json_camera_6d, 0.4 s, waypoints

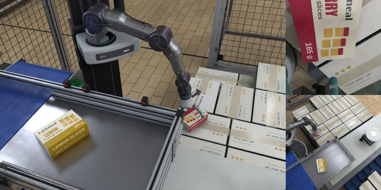R 237 105 1375, 22 77 60, 13 58 -80, 119, tips 0 -72 122, 63 36 121, -62 36 121. Camera 1480, -4 -75 -66
{"arm": {"position": [0.237, 0.105, 1.375], "rotation": [0.966, -0.258, -0.025, 0.134, 0.581, -0.803], "gripper": 0.119, "thumb": [0.000, -0.072, 0.122], "index": [0.063, 0.036, 0.121], "middle": [-0.062, 0.036, 0.121]}}

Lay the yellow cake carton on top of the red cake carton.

{"arm": {"position": [0.236, 0.077, 1.349], "rotation": [0.967, -0.255, -0.023, 0.134, 0.581, -0.803], "gripper": 0.119, "thumb": [0.000, -0.073, 0.121], "index": [0.062, 0.036, 0.121], "middle": [-0.062, 0.036, 0.121]}}
